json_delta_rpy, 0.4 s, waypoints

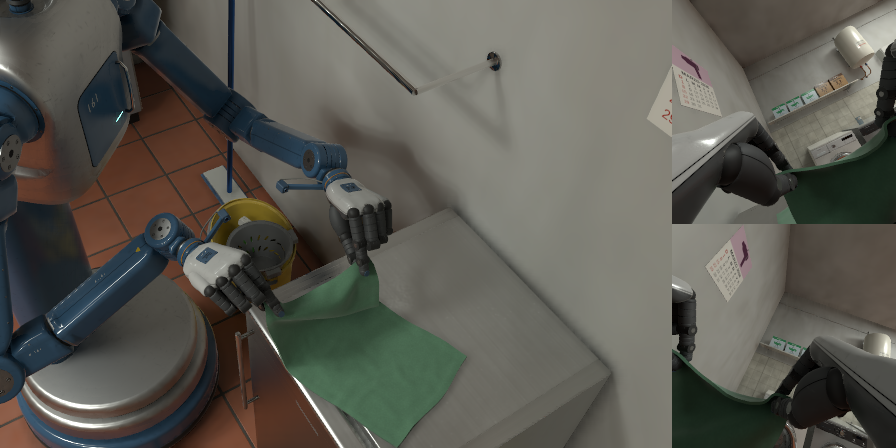R 606 -273 1007, 80 -33 -50, 37 -39 84, 0, tips 21 52 177, 24 72 178, 9 64 89, -14 61 79, -31 59 72. L 752 -124 1003, 39 -69 -60, -46 42 -78, 0, tips 23 -53 177, 24 -73 178, 9 -64 89, -15 -61 79, -31 -59 73. Camera 846 -1044 2176, -11 65 -75, 98 22 4

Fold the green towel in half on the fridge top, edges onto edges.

{"right": {"position": {"x": 0.4, "y": 0.4, "z": 45.8}, "rotation": {"roll": 0.0, "pitch": 0.0, "yaw": 0.1}, "thumb": {"thumb_x": 3.0, "thumb_y": 32.1, "thumb_z": -12.1}, "index": {"index_x": 4.5, "index_y": -26.9, "index_z": -12.2}, "middle": {"middle_x": 0.0, "middle_y": -0.5, "middle_z": 0.1}, "ring": {"ring_x": -0.2, "ring_y": 0.4, "ring_z": -0.2}, "little": {"little_x": 0.6, "little_y": 0.0, "little_z": -0.1}}, "left": {"position": {"x": 0.6, "y": -0.5, "z": 45.3}, "rotation": {"roll": 0.1, "pitch": 0.0, "yaw": 0.0}, "thumb": {"thumb_x": 1.4, "thumb_y": -29.5, "thumb_z": -11.5}, "index": {"index_x": 6.0, "index_y": 30.1, "index_z": -13.9}, "middle": {"middle_x": 0.0, "middle_y": 0.0, "middle_z": -0.1}, "ring": {"ring_x": 0.3, "ring_y": 0.2, "ring_z": 0.0}, "little": {"little_x": 0.7, "little_y": 0.1, "little_z": 0.1}}}
